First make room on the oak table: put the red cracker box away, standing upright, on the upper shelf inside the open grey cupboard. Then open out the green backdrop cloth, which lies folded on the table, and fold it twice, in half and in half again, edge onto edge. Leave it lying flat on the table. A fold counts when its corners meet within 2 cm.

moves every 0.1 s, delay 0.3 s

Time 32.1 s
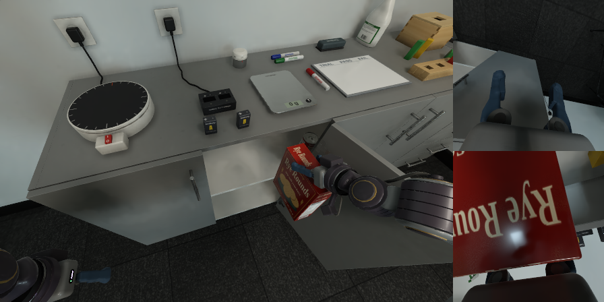C554 R553606318476560576405500470064e616578253 L430603249500600500405500470072e416535193 E483554

R474554501
R476545509499500500500
R479533520
R481519533
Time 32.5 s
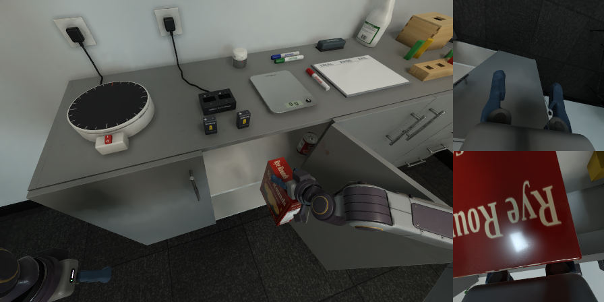C554 R543626318477560576404500471064e611578261 L430603249500600500405500470072e416535193 E483554

R483508542500500500500
R485502547e477502518
R486499549
R486499549
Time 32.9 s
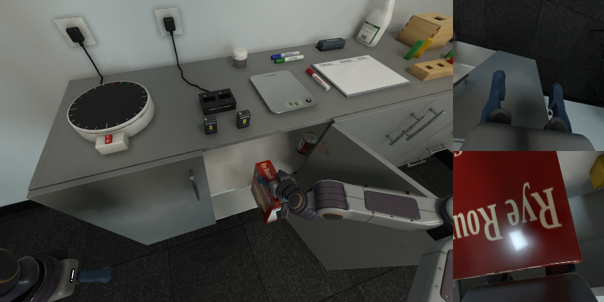C554 R535638326477561576404500471063e602579271 L430603249500600500405500470072e416535193 E483554

R485498549 L500500500
R485498549
R485498549
R485498549
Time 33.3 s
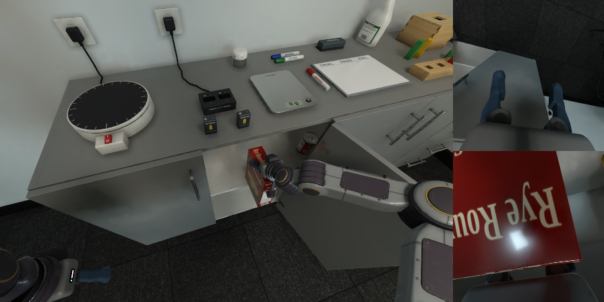C554 R530638344477561576404500471063e593579277 L430603249500600500405500470072e417535193 E483554

R485499549
R486499546
R487501540
R492506527
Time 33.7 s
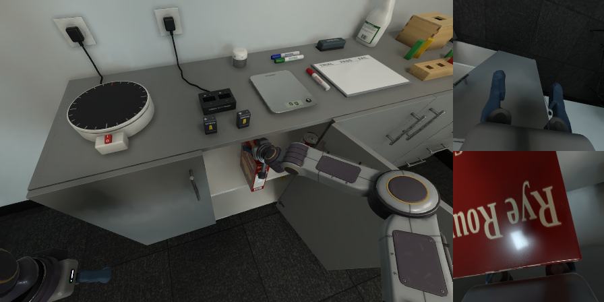C554 R524639361477561576404500471063e581580283 L430603249500600500405500470072e416535193 E483554

R496511513501500500490
R500509504
R501505500
hold
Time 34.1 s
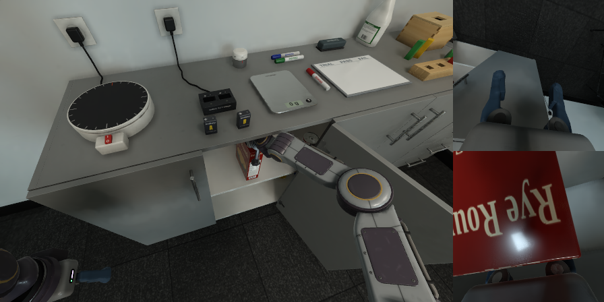C554 R520640374477561576404500471063e567584286 L430603249500600500405500470072e417535193 E483554

hold
hold
hold
hold
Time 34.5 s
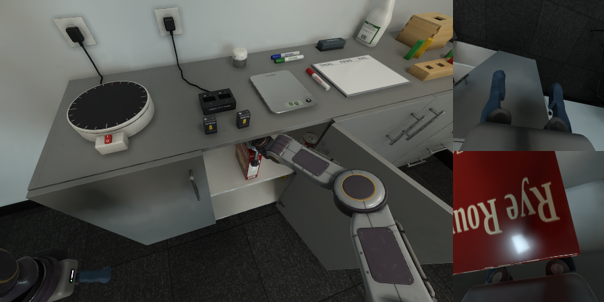C554 R520642374477560576404500471063e566586287 L430603249500600500405500470072e416535193 E483554

R500502501
R500503501
hold
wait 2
R500502500
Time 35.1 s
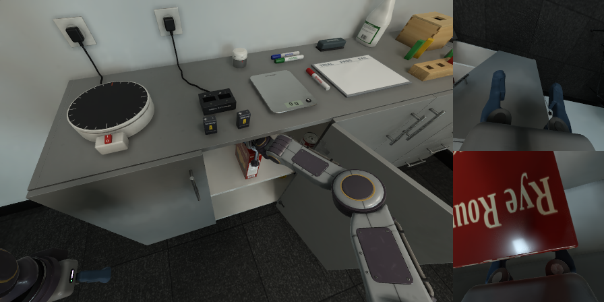C554 R521643374477560576404500471063e566586287 L430603249500600500405500470072e416535193 E483554

R499503500
hold
hold
R500504501499500500510
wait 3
R500498498
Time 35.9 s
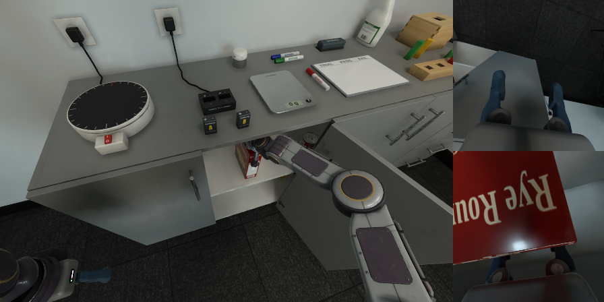C554 R520643374477560576404500471063e565586287 L430603249500600500405500470072e416535193 E483554

R503491488e517493498
R507483477
R512481464
R514484455
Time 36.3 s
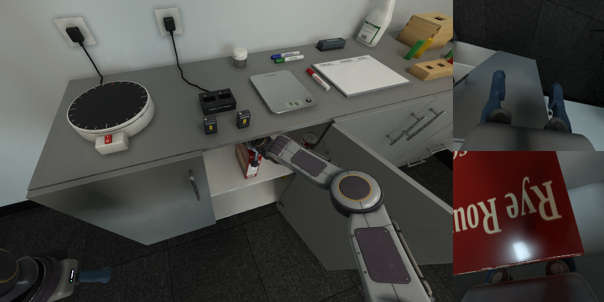C554 R520644374477561576404500471072e565587287 L430603249500600500405500470072e416535193 E483554

R516489447
R517492442
R518494440e544495478
R519494439
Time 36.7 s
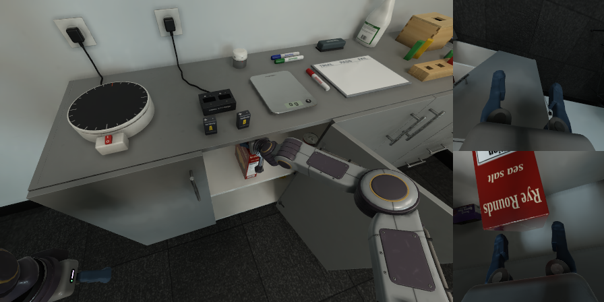C554 R524638363477561576404500471072e578581284 L430604249500600500405500470072e416536193 E483554

R519494439500500500500
R519494439
R518495439
R517495443
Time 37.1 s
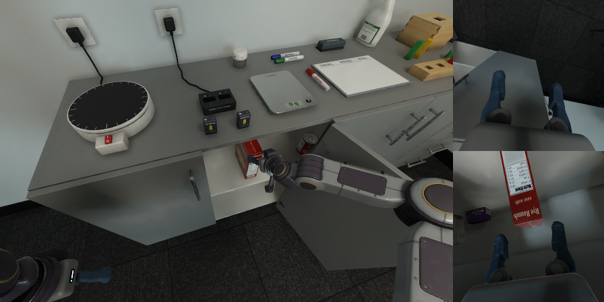C554 R530635342477561576404500471072e593578277 L430603249500600500405500470072e416535193 E483554

R512497461
R506499481
hold
R500500500
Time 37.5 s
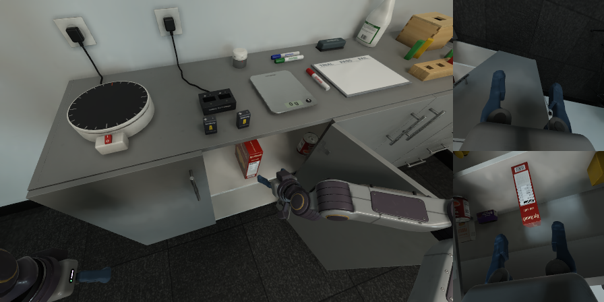C554 R537633321477560576404500471072e604578269 L430603249500600500405500470072e416535193 E483554

hold
R500499498499500500500
R499492493493499498500
R499484488487499496500
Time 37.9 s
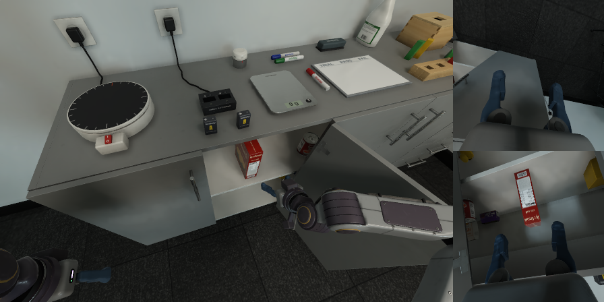C554 R538633316477560576404500471072e605578267 L430603249500600500405500470072e416535193 E483554

R500478485483500495500
R501476483481501494500
R501476482480501493500
R501475482480501493500e487466495
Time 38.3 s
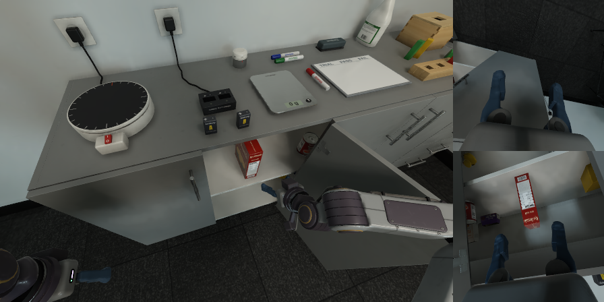C554 R538630314477566572405500470072e604574268 L430603249500600500405500470072e416535193 E483554

R500475482480500493500e486465492
R500475482480500494500e486465489
R500475481480500494500e485468489
R500476482481500494500e484471490
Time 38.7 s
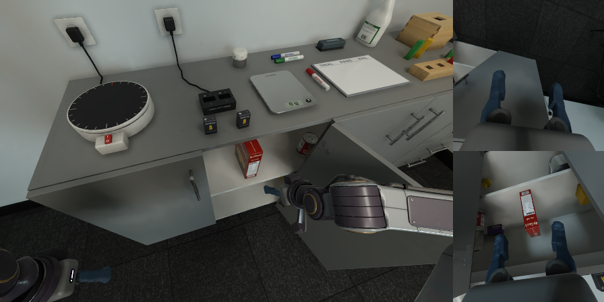C554 R538622308483582555405500470072e600564267 L430603249500600500405500470072e416535193 E483554

R500483488487500496500e488480493
R500491494493500498500
hold
hold
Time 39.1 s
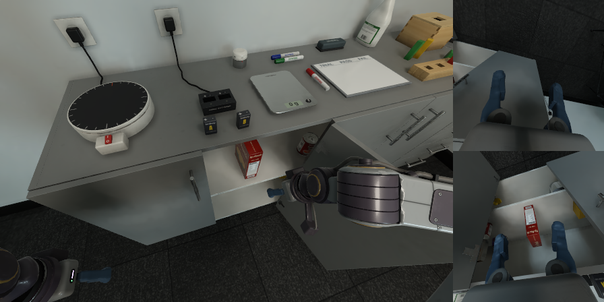C554 R538613301489593534405500470072e595553263 L430603249500600500405500470072e416535193 E483554

hold
hold
R500497500 L500497500
R500491500e499491500 L500491500e500492500
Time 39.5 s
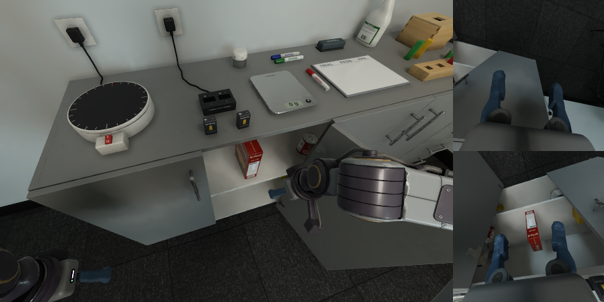C554 R538611300491595529404500470072e594550262 L430604249500600500405500470072e416536193 E483554

R500484500e499483500 L500484500e500484500
R500477500e499477501 L500477500e500477500
R500472500e499474500 L500472500e501474499
R500469500e499472499 L500469500e502473499
R500471500e499472499 L500471500e501473500
